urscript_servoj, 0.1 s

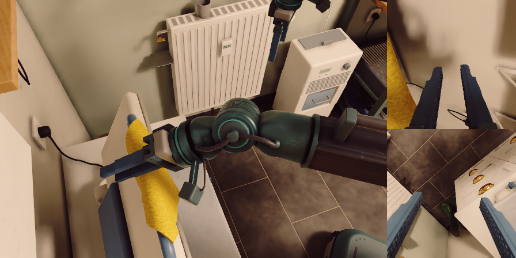R joints 0 148 193 0 -90 0, 794 -169 1212, 0 0 -100, 0 100 0, 80. L joints 10 130 178 -30 -37 -46, 926 392 1326, 74 43 -52, 38 37 85, 24. Torso joints 962. Camera 681 547 1825, 27 -49 -83, -89 -45 -2
servoj([-0.0003, 0.148, 0.193, -0.0003, -1.5712, 0.0004]) # right
rq_move(0) # right
servoj([0.1679, 0.130, 0.178, -0.5316, -0.6457, -0.8062]) # left
rq_move(177) # left
set_torso([0.962])

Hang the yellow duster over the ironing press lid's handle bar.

servoj([0.1224, 0.109, 0.156, -0.7133, -0.6039, -0.6591]) # left
